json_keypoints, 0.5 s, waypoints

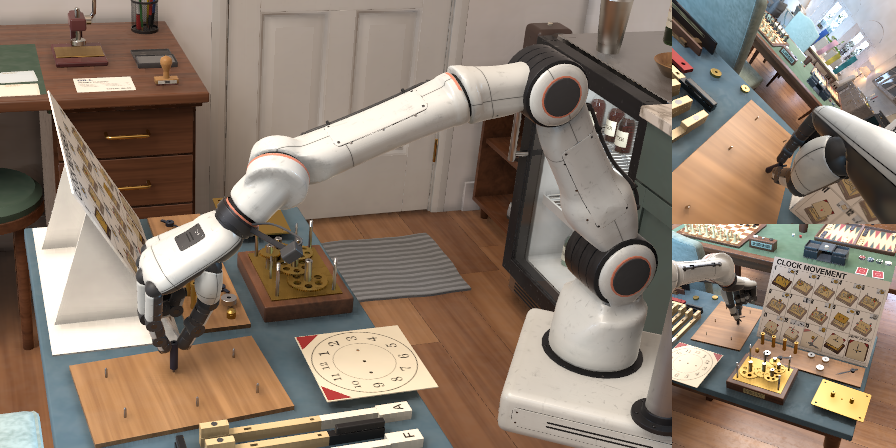R 636 438 64, 12 -7 -99, 75 66 5, 0, tips 21 51 177, 23 80 178, 9 62 95, -14 57 85, -30 57 77. Base. Camera 70 1614 913, 25 -86 -45, -95 -31 7
{"arm": {"points": [620.9, 446.2, 183.0, 628.2, 431.1, 63.8, 643.2, 444.4, 64.7], "thumb": [21.3, 51.0, 176.7], "index": [22.7, 79.8, 178.4], "middle": [9.2, 62.0, 95.4], "ring": [-14.1, 57.4, 84.9], "little": [-30.2, 57.1, 76.8]}, "base": [0.0, 0.0, 0.000]}

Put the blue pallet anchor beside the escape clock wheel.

{"arm": {"points": [621.4, 446.4, 199.8, 628.7, 431.4, 80.5, 643.7, 444.5, 81.5], "thumb": [21.5, 56.8, 175.2], "index": [23.6, 74.1, 176.6], "middle": [9.2, 62.7, 93.7], "ring": [-14.0, 59.4, 83.1], "little": [-29.5, 57.3, 76.2]}, "base": [-0.1, 0.1, 0.000]}
